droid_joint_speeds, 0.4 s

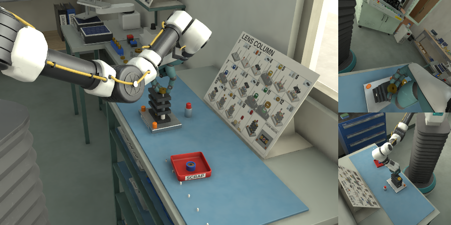R joints 47 25 62 57 -110 -80, 538 -342 1022, 0 0 -100, 13 99 0, 20, tips 15 28 124, 24 64 125, 6 63 125, -11 42 56, -22 42 51. Torso joints 459. Base. Camera -526 -709 1593, 82 27 -51, 31 -95 1

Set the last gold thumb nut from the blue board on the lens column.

[-0.13, 0.04, 0.13, 0.05, 0.17, 0.21, 0.95, 0.000, 0.000, 0.000, 0.000, 0.000, 0.000, 0.000, 0.000, 0.000, 0.000, 0.000, 0.000, 0.000, 0.000, 0.000, 0.000, 0.000, 0.000, 0.000]
